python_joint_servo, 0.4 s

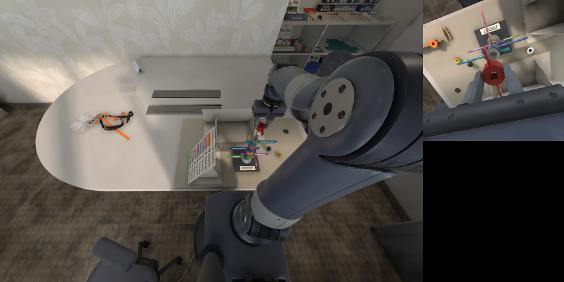R joints 10 12 99 0 70 -9, 404 -61 353, 0 -1 -100, 1 100 -1, 36. Torso joints 545. Base. Head 0 56. Camera 11 153 818, 56 0 -83, 0 -100 0
arm.servo_j([0.173, 0.206, 1.721, -0.008, 1.215, -0.164])
arm.gripper.move(0.036)
torso.move(0.545)
base.move(0.000, 0.000, 0.000)
head.move(-0.002, 0.979)

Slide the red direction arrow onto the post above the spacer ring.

arm.servo_j([0.178, 0.220, 1.740, 0.000, 1.184, -0.163])
arm.gripper.move(0.000)
